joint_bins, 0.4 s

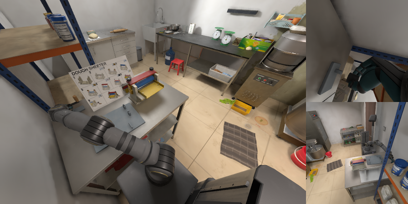R joints -34 55 -16 56 -52 21 12, 719 210 86, 57 -56 -60, 72 69 4, 18, tips 13 23 104, 17 53 105, 4 54 105. Torso joints 478. Base. Head -43 47. Camera -1 105 611, 50 -47 -73, -69 -73 0

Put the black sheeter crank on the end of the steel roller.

83 61 87 215 106 104 175 11 128 130 126 128 126 127 128 128 128 128 128 128 128 128 128
